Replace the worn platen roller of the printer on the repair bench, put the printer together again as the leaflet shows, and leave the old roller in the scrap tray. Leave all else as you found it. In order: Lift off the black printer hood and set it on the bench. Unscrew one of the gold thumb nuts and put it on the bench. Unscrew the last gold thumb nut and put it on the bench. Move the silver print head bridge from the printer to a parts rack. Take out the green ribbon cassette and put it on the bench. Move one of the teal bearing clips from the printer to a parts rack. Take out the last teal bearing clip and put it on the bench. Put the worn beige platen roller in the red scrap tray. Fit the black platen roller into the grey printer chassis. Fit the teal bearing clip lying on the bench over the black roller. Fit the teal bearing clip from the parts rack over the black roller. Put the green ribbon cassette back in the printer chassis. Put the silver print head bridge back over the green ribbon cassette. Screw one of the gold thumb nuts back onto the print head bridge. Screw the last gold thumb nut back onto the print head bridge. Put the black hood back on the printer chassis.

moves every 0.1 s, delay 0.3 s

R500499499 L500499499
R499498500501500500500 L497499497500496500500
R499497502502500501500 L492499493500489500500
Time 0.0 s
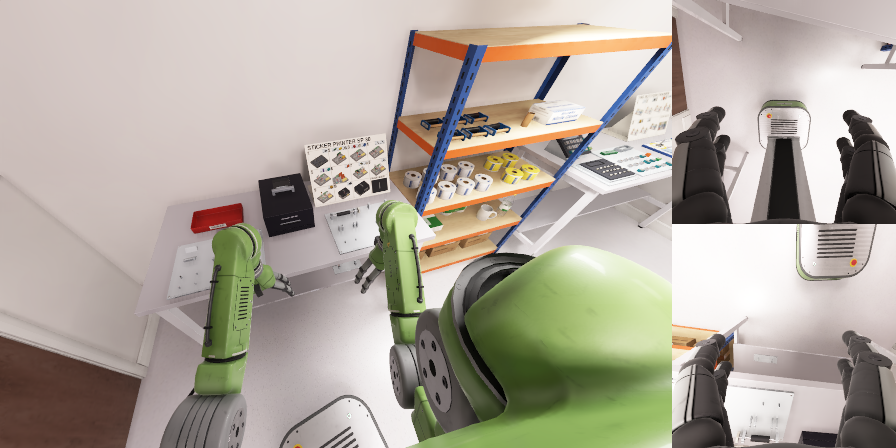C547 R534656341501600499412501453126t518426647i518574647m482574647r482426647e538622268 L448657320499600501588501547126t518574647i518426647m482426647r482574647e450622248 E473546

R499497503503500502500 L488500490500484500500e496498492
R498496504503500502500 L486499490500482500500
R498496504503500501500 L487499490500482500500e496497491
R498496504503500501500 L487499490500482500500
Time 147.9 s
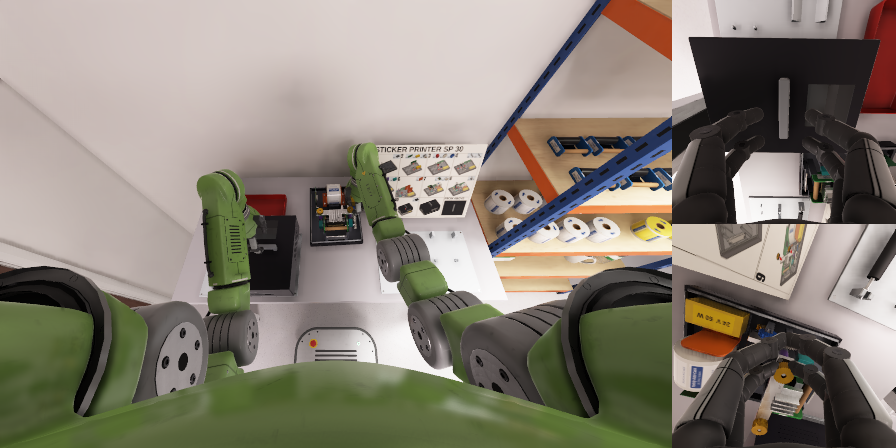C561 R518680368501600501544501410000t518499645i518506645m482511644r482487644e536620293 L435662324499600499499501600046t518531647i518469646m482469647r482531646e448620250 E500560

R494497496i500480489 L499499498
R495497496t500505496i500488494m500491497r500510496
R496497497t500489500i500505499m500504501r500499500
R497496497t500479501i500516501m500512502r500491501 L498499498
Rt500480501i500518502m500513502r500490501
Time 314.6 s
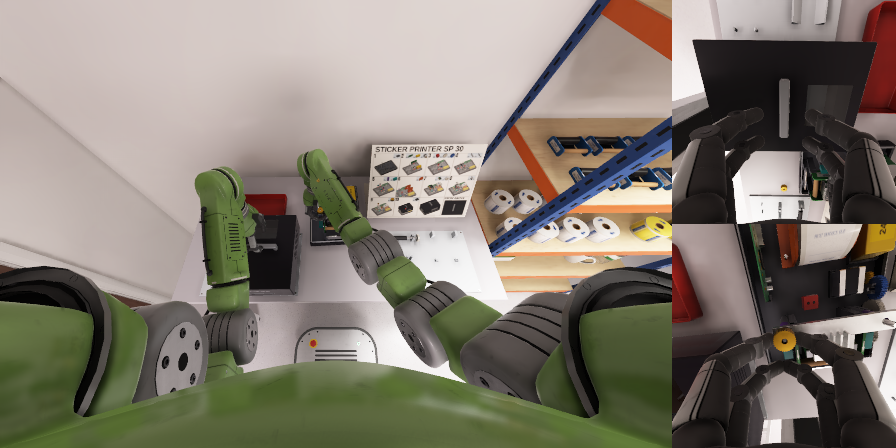C561 R483679359499600501600501498019t518483646i518519647m482505646r482494646e521617292 L436660325499600499499501600046t518531647i518469646m482469647r482531646e449619252 E500560

R500499499
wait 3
R500500499t500503499i500491497m500493497r500507497
R499501498t500501500i500498500m500499500r500501500
Rt500499500i500501500m500501500r500499500
Rt500498500i500501500m500501500r500499500
R500500499500503501500t500497500i500501500m500502500r500498500
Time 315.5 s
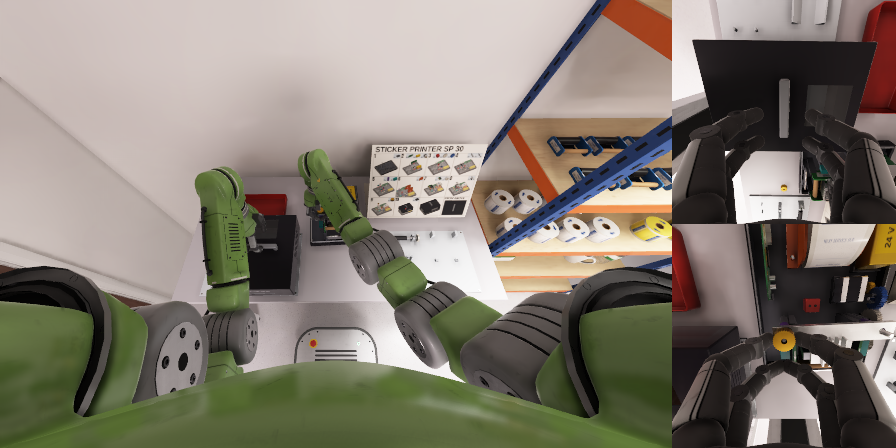C561 R484679359499600501600501505020t518483646i518518647m482505646r482494646e521617292 L436660325499600499499501600046t518531647i518469646m482469647r482531646e449619251 E500560

R499500499500510501500t500497500i500502500m500503500r500497500
R498500499500517500500t500493500i500506500m500511500r500489500
R497500499500520500500t500495500i500508499m500515500r500486500
R498500499500520500500t500498500m500513500
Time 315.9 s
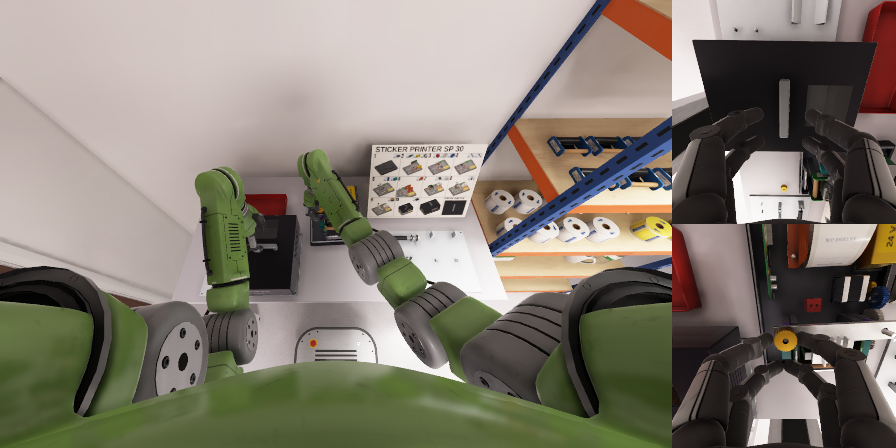C561 R483679359499600501600501504025t518480646i518521647m482507646r482492646e522617292 L436660325499600499499501600046t518531647i518469646m482469647r482531646e449619251 E500560

R499500499500520500500t500501500i500506500
R499499500500520500500
R499499500500520500500
R498499500500520501500i500501500m500501500r500499500
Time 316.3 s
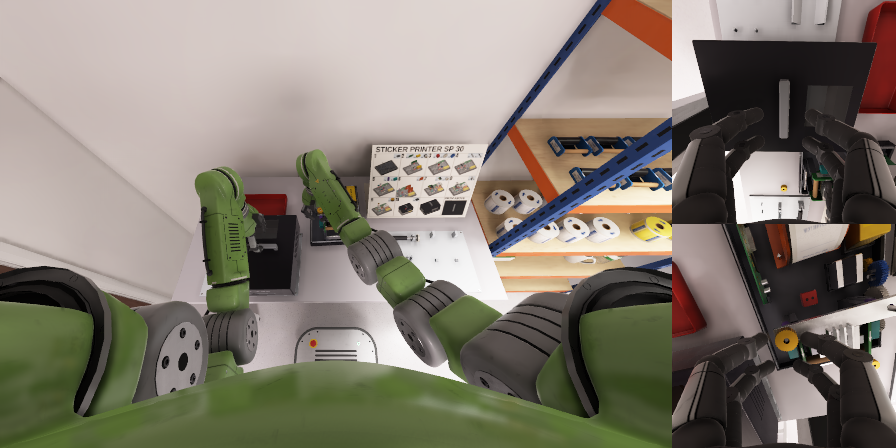C561 R482679359499600501598501478036t518475646i518527646m482520646r482479646e521617292 L436660325499600499499501600046t518531647i518469646m482469647r482531646e449619251 E500560

R498500500500520501500i500497500
R499499501500519500500i500494500
R499499501500519500500i500494500
R499499501500520500500
